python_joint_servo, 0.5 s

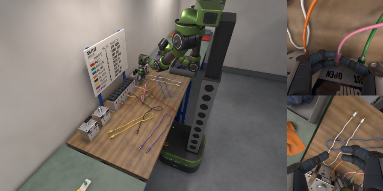R joints -5 -10 136 -40 -106 -142, 359 -278 201, -15 -10 -98, -58 82 1, 26, tips 0 -22 129, 12 21 130, -12 21 130. L joints -39 36 47 -25 -101 -54, 539 -121 38, 1 -17 -99, 5 98 -17, 7, tips 0 17 127, 12 -6 130, -12 -7 130. Torso joints 707. Base. Camera -95 1185 969, 34 -71 -62, -91 -41 -3
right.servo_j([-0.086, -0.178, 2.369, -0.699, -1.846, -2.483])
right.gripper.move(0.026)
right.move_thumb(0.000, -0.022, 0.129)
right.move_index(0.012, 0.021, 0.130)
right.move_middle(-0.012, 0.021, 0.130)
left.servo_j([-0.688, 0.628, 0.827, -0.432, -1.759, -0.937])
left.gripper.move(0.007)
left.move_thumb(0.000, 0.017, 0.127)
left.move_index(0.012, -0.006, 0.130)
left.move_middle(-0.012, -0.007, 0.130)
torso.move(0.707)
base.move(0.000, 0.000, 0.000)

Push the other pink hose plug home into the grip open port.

right.servo_j([-0.086, -0.179, 2.371, -0.699, -1.847, -2.483])
right.move_thumb(0.000, -0.023, 0.129)
left.servo_j([-0.704, 0.579, 0.913, -0.439, -1.795, -0.933])
left.gripper.move(0.010)
left.move_thumb(0.000, 0.020, 0.128)
left.move_index(0.012, -0.009, 0.130)
left.move_middle(-0.012, -0.009, 0.130)
